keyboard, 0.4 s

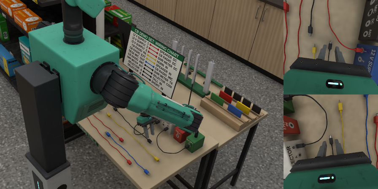R 132 1276 1322, 22 94 -26, -77 0 -64, 29. L -70 1275 1578, -20 94 27, 80 0 61, 30. Base. Camera 1335, 4 60 80, 100 -7 0

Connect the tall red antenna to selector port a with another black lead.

R> a1 f29 w1 e2 x3 L> d1 f30 s2 q2 x4
